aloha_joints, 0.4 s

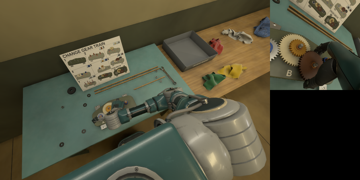R joints 26 25 -86 111 -8 -101 98, 337 -10 909, -3 -9 -100, 95 -30 0, 86, tips 15 -5 125, 23 96 126, 6 96 125, -10 43 56, -22 42 51. Torso joints 914. Base. Camera 109 -29 1615, 40 -19 -90, -43 -90 0
[0.449, 0.435, -1.492, 1.944, -0.139, -1.759, 1.702, 0.90, 0.015, -0.005, 0.125, 0.023, 0.096, 0.126, 0.006, 0.096, 0.125, -0.010, 0.043, 0.056, -0.022, 0.042, 0.051, 0.914, 0.000, 0.000, 0.000]

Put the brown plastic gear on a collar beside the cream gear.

[0.448, 0.434, -1.492, 1.944, -0.139, -1.759, 1.701, 0.94, 0.015, -0.007, 0.124, 0.024, 0.099, 0.125, 0.006, 0.099, 0.125, -0.011, 0.042, 0.056, -0.021, 0.042, 0.051, 0.914, 0.000, 0.000, 0.000]
